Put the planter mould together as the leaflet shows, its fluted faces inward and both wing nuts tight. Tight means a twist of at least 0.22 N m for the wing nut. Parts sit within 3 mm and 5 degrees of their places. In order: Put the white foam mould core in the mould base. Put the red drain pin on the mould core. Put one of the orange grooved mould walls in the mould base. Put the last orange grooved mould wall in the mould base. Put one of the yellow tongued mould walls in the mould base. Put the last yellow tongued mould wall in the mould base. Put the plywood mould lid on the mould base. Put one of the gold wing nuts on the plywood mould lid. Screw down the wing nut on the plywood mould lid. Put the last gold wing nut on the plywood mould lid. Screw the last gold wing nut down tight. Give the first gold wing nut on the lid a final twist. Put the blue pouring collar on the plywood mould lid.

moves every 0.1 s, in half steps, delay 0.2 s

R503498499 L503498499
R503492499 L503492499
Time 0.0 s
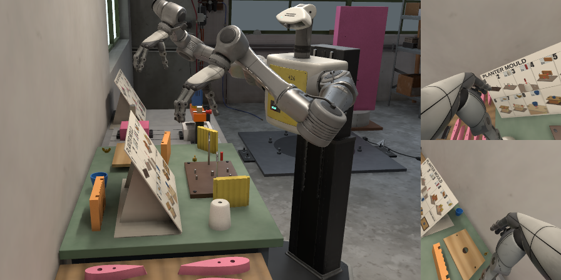C518 R447567689501600500415501447104t509490633i525612635m507613635r489613631e481557777 L495581559500600500585500552104t509510633i525388635m507387635r489387631e579578529

R504480500e496484495 L503480499e497484501
R504462500e496466498 L504462500e500466500
R504448500e497452496 L504448500e500452500
R504442500e493456492 L504444500e497450501
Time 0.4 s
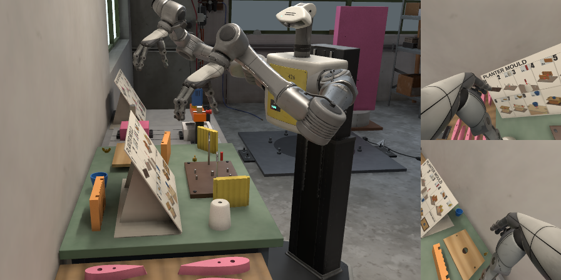C518 R447564688501600500415501448104t509490633i525612635m507613635r489613631e481556777 L494578559501600500585500552104t509510633i525388635m507387635r489387631e579577529

R503448499e493458492 L503448499e495454502
R501454498e496458495 L503454499e497458501
R502464501e498462499 L503466499e500466500
R504478502e499474502 L503480499e503478499
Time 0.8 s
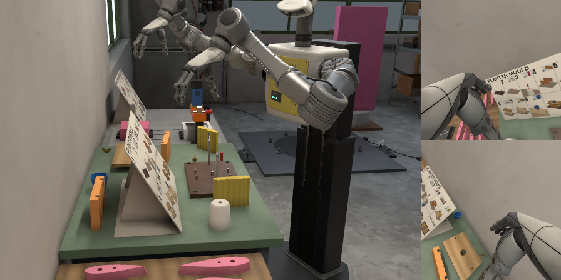C518 R447554688501600500415501448104t509490633i525612635m507613635r489613631e480546777 L495567559500600500585500552104t509510633i525388635m507387635r489387631e579566529

R504492500
hold
hold
hold
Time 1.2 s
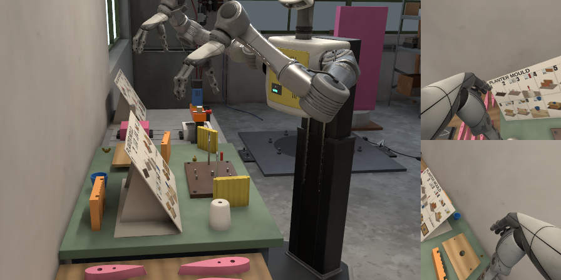C518 R447550689501600500415501448104t509490633i525612635m507613635r489613631e481540778 L495564559500600500585500552104t509510633i525388635m507387635r489387631e579561529

hold
B502505494
B507515480
B513527463
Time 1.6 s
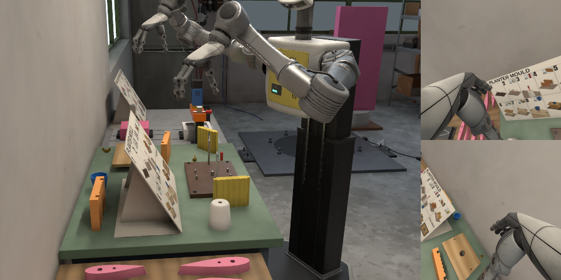C518 R447550689501600500415501448104t509490633i525612635m507613635r489613631e481540777 L494564559501600500585500552104t509510633i525388635m507387635r489387631e579561529

B519538449
B524547438
B527553429
B528554425
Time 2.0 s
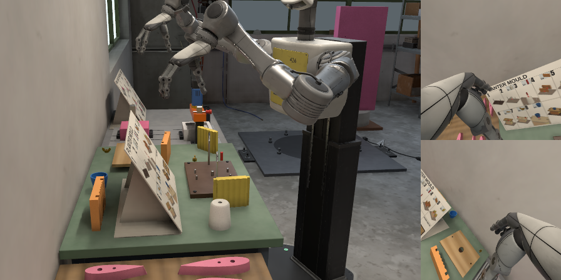C518 R450550693501600500409501458104t509490633i525612635m507613635r489613631e491540777 L483564559500600500591500542104t509510633i525388635m507387635r489387631e567561521

B527553427
L503496506 B525548434
B521541444
B516531458
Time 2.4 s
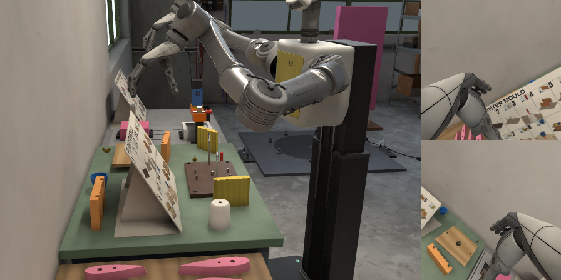C518 R457550699501600500403501477104t509490633i525612635m507613635r489613631e514540774 L461564561501600500597500523104t509510633i525388635m507387635r489387631e536561508

B509520474
hold
hold
hold
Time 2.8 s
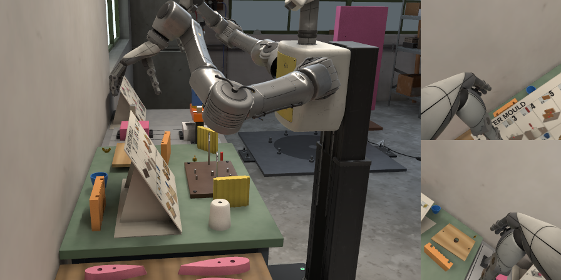C518 R461550701501600500401501487104t509490633i525612635m507613635r489613631e528540770 L450564564501600500599499513104t509510633i525388635m507387635r489387631e516561503

hold
hold
hold
hold
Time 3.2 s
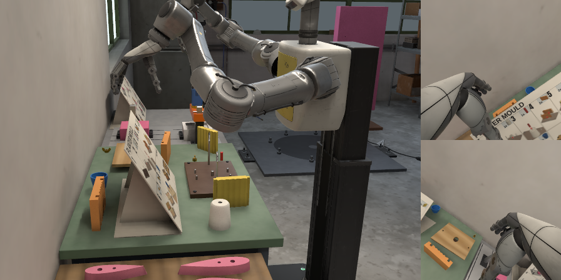C518 R461550703501600500401501487104t509490633i525612635m507613635r489613631e529540770 L451564565500600500599500513104t509510633i525388635m507387635r489387631e515561503

hold
hold
hold
hold
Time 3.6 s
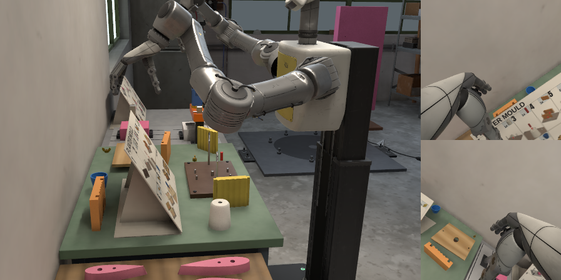C518 R461550703501600500401501487104t509490633i525612635m507613635r489613631e528540770 L451564565500600500599500513104t509510633i525388635m507387635r489387631e515561503

hold
Lr499517501
Lr499546491
Li501500500r500565460
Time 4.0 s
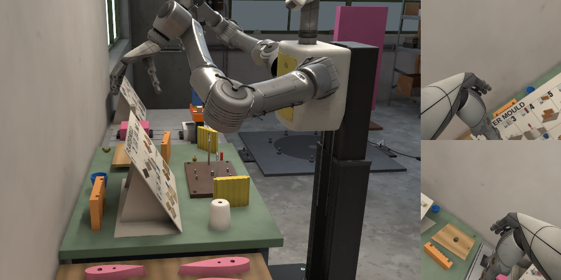C518 R461550703501600500401501487104t509490633i525612635m507613635r489613631e528540770 L451564565500600500599500513104t509510633i525388635m507387635r489387631e515561503

Lr501547443
Lr502519454
hold
Lr500500494
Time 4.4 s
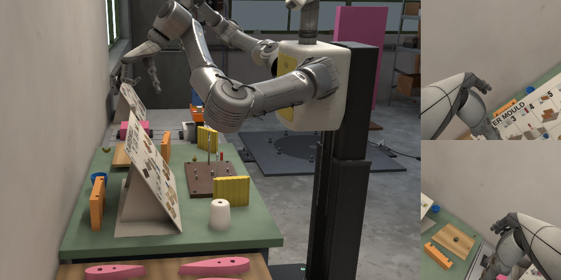C518 R461550703501600500401501487104t509490633i525612635m507613635r489613631e528540770 L451564565500600500599500513104t509510633i526388635m507387635r488455593e515561503

L504500497t500497501i500502501m500501500r500500498
L516514491500512500500t501494501i500505501m500505500e525498475
L534532484500526500500i500508500m500508500e552500450
L547546480500536500500t501496500i500508499m500510500e565516442
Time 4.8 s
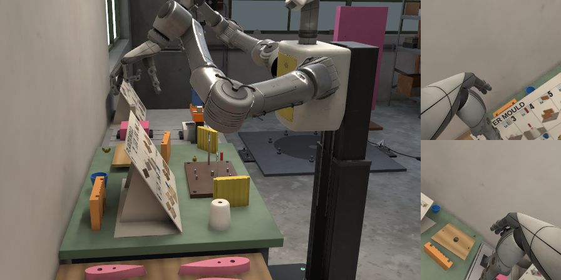C518 R461550703501600500401501487104t509490633i525612635m507613635r489613631e528540770 L451564565500600500599500512104t509509633i526389635m507388635r489456571e515561502

L553552478502540501500t500497500m500505500
L551556477503542499500t501497499i500500499m500504500
L549556476501542498500t501497500i500501500e566548461
L549554476501540498500t499500500m500501500e565548467
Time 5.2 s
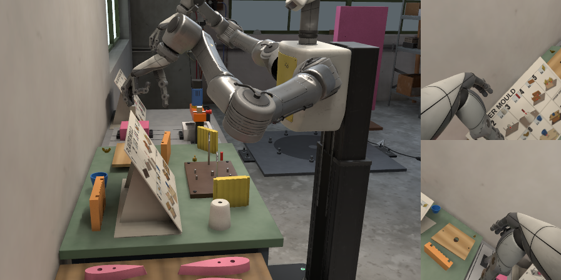C518 R461550702501600500401501487104t509490633i525612635m507613635r489613631e528540770 L460574561500600499599500487088t510502634i526399635m507398635r489456571e527564492

L550552479500540500500t500498500i500501500
L553550478500540500500
L553552478501540498500
L553552478501540498500
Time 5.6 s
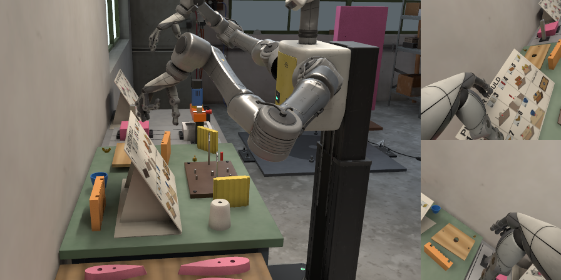C518 R461550702501600500401501487104t509490633i525612635m507613635r489613631e528540770 L469585557500600499591500459084t510500634i526400635m506399635r489456571e541572484

L550550479501540498500
L548550478501540498500
L546552477501540498500
L546552477500540500500
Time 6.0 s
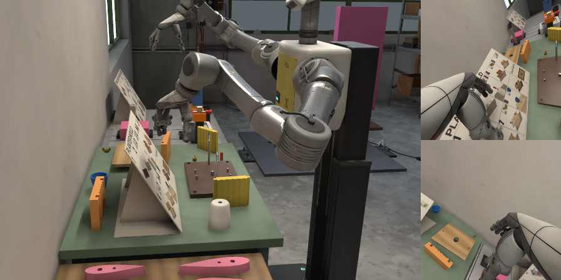C518 R461550702501600500401501487104t509490633i525612635m507613635r489613631e528540770 L478594553500600499578500438083t511498634i526400635m506399635r489456571e556575479

L545552479500540500500
L547552480500540500500e539516496
L549554481501540498500
L552554480501540498500
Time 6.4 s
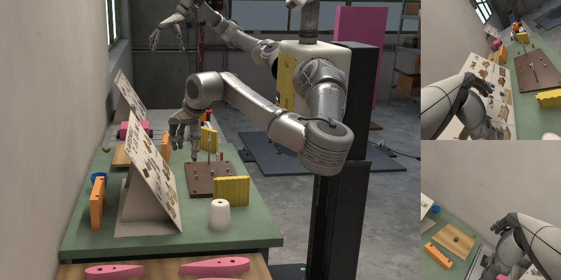C518 R461550702501600500401501487104t509490633i525612635m507613635r489613631e528540770 L489606548499600500554500416083t511498634i526400635m506399635r489456571e568577476

L552552480498540499500
L552552480498540499500
L549552481499540497500
L547552480501540498500
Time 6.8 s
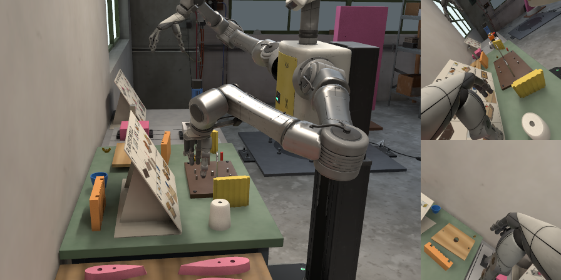C518 R461550702501600500401501487104t509490633i525612635m507613635r489613631e528540770 L499618544499600500529500404083t511498634i526400635m506399635r489456571e576579475

L549552481500540500500
L546548482498538499500
L543542482498534499500
L529528488498524499500
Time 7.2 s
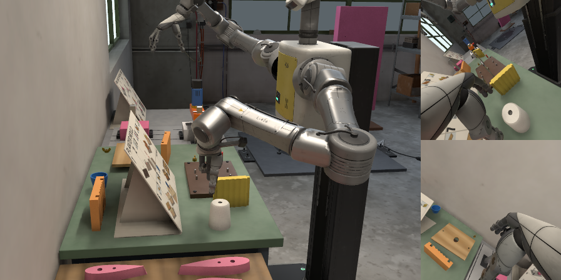C518 R461550702501600500401501487104t509490633i525612635m507613635r489613631e528540770 L507627540499600501504501400083t511498634i526400635m506399635r489456571e582582475

hold
hold
hold
hold
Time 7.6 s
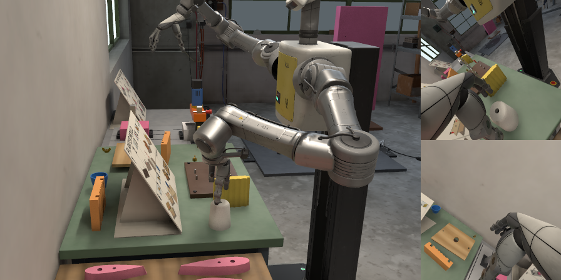C518 R461550702501600500401501487104t509490633i525612635m507613635r489613631e528540770 L513634537500600500486500401083t511498634i526400635m506399635r489456571e583583475

hold
L504498500
hold
hold
hold
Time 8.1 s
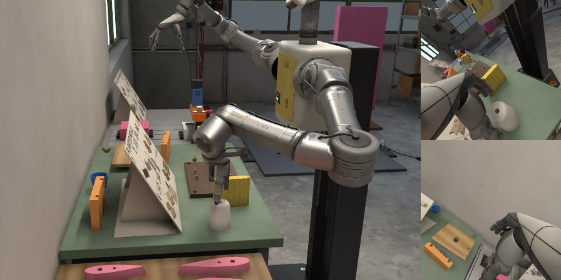C518 R461550702501600500401501487104t509490633i525612635m507613635r489613631e528540770 L513633537500600500487500401083t511498634i526400635m506399635r489456571e583583475

L502506505
L499518511
L499542511
L499562506
L504558502
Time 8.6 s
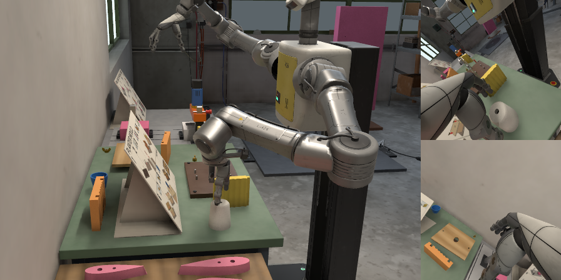C518 R461550702501600500401501487104t509490633i525612635m507613635r489613631e528540770 L513635538500600500487500401083t511498634i526400635m506399635r489456571e583584475

L504538500
L504518500
hold
hold
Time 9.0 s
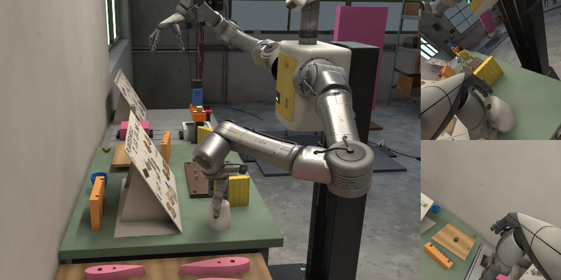C518 R461550702501600500401501487104t509490633i525612635m507613635r489613631e528540770 L513646539500600500487500401083t511498634i526400635m506399635r489456571e583591477

hold
Lt501496500i500505500m500504500
Lt501495500i500506500m500505500
Lt501495500i500506500m500505500
Lt501495500i500506500m500505500
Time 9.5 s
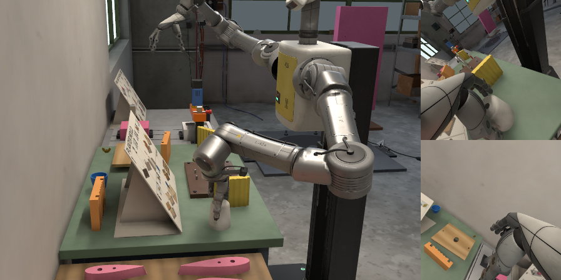C518 R461550702501600500401501487104t509490633i525612635m507613635r489613631e528540770 L513647539500600500487500401081t511498634i526401635m506400635r489456571e584591478

Lt501495500i500506500m500505500
Lt501495500i500506500m500505500
Lt501495500i500505500m500505500
Lt501495500i500505500m500505500
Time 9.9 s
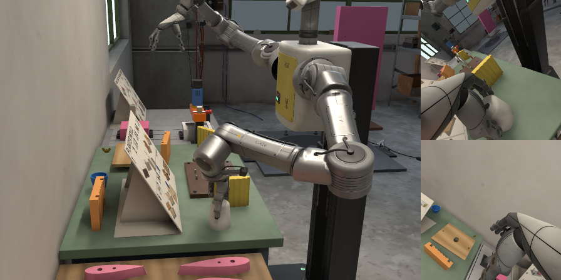C518 R461550702501600500401501487104t509490633i525612635m507613635r489613631e528540770 L513647539500600500487500401067t512491634i526409635m506407635r489456571e584591478

Lt501496500i500505500m500505500
Lt501496500i500505500m500505500
Lt500501500i500499500m500505500
Li500499500m500505500
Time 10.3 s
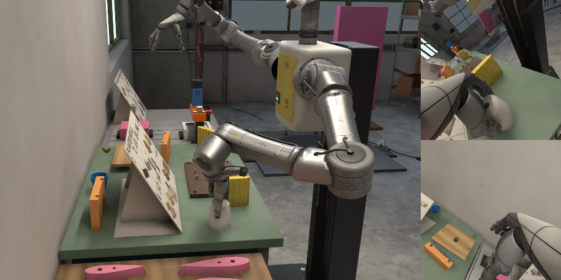C518 R461550702501600500401501487104t509490633i525612635m507613635r489613631e528540770 L513647539500600500487500401056t513486634i526415635m506413635r489456571e584591478

Lt500493500i500503500m500502499
Lt502480498i499509499m500506498r500500497
Lt503470495i499514498m500511497
Lt502470494i498514498m500513497r500500497
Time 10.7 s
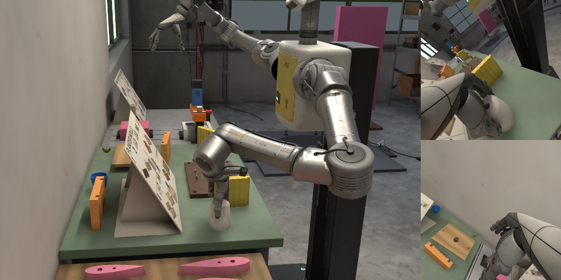C518 R461550702501600500401501487104t509490633i525612635m507613635r489613631e528540770 L513647539500600500487500401054t513486634i526416635m506416635r489456571e584591478

Lt502470493i498516497m500515496r500500497
L502486501t502470494r500500497
L500466500t502471494r500500497
L500440500t502471493r500499497
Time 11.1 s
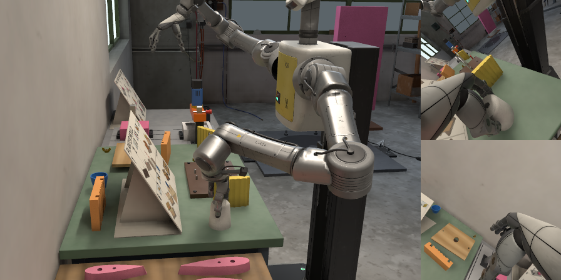C518 R461550702501600500401501487104t509490633i525612635m507613635r489613631e528540770 L513647539500600500487500401051t513484634i526416635m506416635r489456567e584591478

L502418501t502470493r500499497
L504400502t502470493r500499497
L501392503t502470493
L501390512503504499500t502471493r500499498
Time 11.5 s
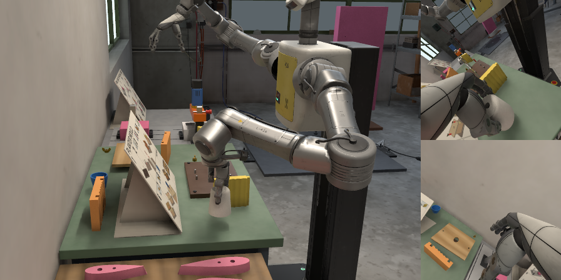C518 R461550702501600500401501487104t509490633i525612635m507613635r489613631e528540770 L513633539499600499487499401051t513484634i526416635m506417635r489455563e583585476

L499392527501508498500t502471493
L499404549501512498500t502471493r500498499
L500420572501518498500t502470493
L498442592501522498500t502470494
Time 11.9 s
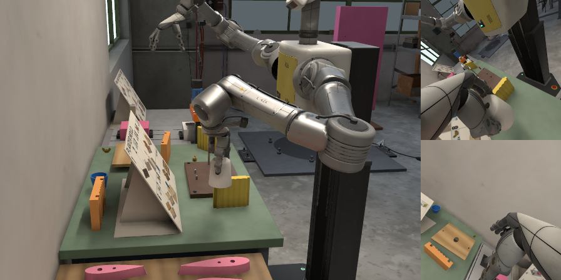C518 R461550702501600500401501487104t509490633i525612635m507613635r489613631e528540770 L513614542499600500484500401051t513484634i526417635m506417635r489454561e578574473

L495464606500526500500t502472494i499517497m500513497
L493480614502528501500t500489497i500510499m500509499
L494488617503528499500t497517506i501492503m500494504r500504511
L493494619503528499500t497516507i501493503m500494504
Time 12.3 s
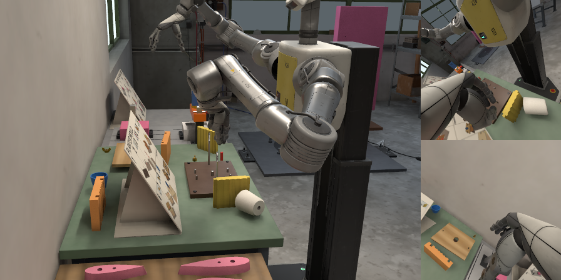C518 R461550702501600500401501487104t509490633i525612635m507613635r489613631e528540770 L511601562500600499468499405004t518454628i524434632m506433631r489453560e559576478

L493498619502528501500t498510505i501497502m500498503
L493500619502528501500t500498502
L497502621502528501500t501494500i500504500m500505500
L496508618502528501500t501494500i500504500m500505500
